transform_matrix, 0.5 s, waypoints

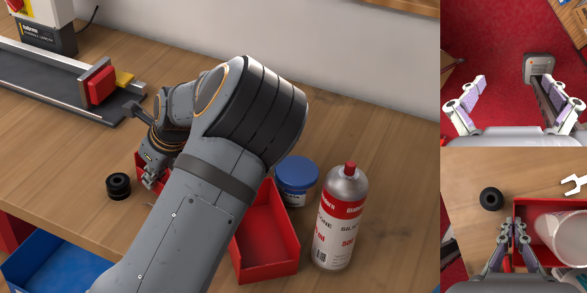R 557 -354 38, 32 20 -93, 51 -86 0, 2. L 402 337 136, 0 0 -100, 0 -100 0, 106. Camera -162 -263 765, 71 -22 -67, -30 -95 0
right matrix: 0.797 0.512 0.320 0.557 0.473 -0.859 0.195 -0.354 0.375 -0.004 -0.927 0.038; gripper: 0.002
left matrix: 1.000 0.000 -0.002 0.402 0.000 -1.000 0.001 0.337 -0.002 -0.001 -1.000 0.136; gripper: 0.106

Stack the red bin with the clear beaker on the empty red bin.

right matrix: 0.796 0.512 0.323 0.557 0.474 -0.859 0.193 -0.354 0.377 -0.001 -0.926 0.087; gripper: 0.000
left matrix: 1.000 0.000 -0.001 0.402 0.000 -1.000 0.000 0.337 -0.001 0.000 -1.000 0.136
